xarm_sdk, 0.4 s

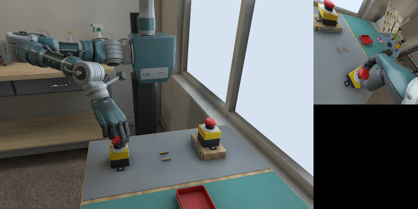R 477 -180 87, -1 0 -100, 87 50 -1, 31, tips 14 23 124, 24 68 125, 6 69 125, -11 43 56, -22 42 51. Base. Camera 1019 -174 465, -88 19 -44, 22 98 0
arm.set_servo_cartesian([477.2, -180.2, 87.0, -179.7, -0.2, 119.9])
arm.set_gripper_position(272)
arm.move_thumb(13.9, 22.8, 124.2)
arm.move_index(24.0, 68.3, 125.1)
arm.move_middle(6.1, 68.7, 124.8)
arm.move_ring(-10.6, 42.5, 55.6)
arm.move_little(-22.2, 42.2, 51.1)
base.move(0.0, 0.0, 0.0)

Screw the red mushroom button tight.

arm.set_servo_cartesian([475.8, -179.1, 83.5, -179.5, 0.5, 81.1])
arm.set_gripper_position(144)
arm.move_thumb(18.8, 43.7, 119.2)
arm.move_index(22.8, 58.3, 122.3)
arm.move_middle(6.0, 59.3, 122.0)
arm.move_ring(-10.8, 42.8, 55.3)
arm.move_little(-21.8, 42.2, 51.0)
base.move(-0.1, 0.0, 0.0)
